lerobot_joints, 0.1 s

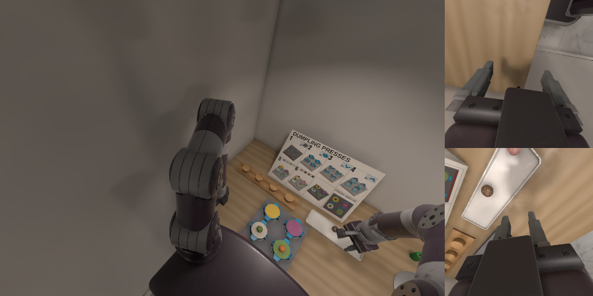R joints 5 40 33 86 2 21 34, 453 -220 102, 0 1 -100, -66 -75 -1, 36. L joints 27 24 48 121 0 -12 -118, 241 280 103, 0 0 -100, -100 3 0, 94. Torso joints 812. Base. Camera 2 51 885, 50 42 -76, 65 -76 0
{"right_j1.pos": 5.0, "right_j2.pos": 40.4, "right_j3.pos": 33.3, "right_j4.pos": 85.6, "right_j5.pos": 1.8, "right_j6.pos": 20.8, "right_j7.pos": 34.3, "right_grip.pos": 38, "left_j1.pos": 27.0, "left_j2.pos": 23.5, "left_j3.pos": 47.9, "left_j4.pos": 120.9, "left_j5.pos": -0.5, "left_j6.pos": -12.3, "left_j7.pos": -118.5, "left_grip.pos": 100, "t1.pos": 811.7, "forward.pos": 0.0, "left.pos": 0.0, "turn_left.pos": 0.0}

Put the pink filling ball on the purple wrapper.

{"right_j1.pos": 10.6, "right_j2.pos": 49.3, "right_j3.pos": 27.5, "right_j4.pos": 74.2, "right_j5.pos": 0.3, "right_j6.pos": 28.6, "right_j7.pos": 24.4, "right_grip.pos": 38, "left_j1.pos": 26.9, "left_j2.pos": 23.5, "left_j3.pos": 47.9, "left_j4.pos": 120.9, "left_j5.pos": -0.3, "left_j6.pos": -12.2, "left_j7.pos": -118.6, "left_grip.pos": 100, "t1.pos": 811.7, "forward.pos": -0.1, "left.pos": 0.2, "turn_left.pos": 0.0}
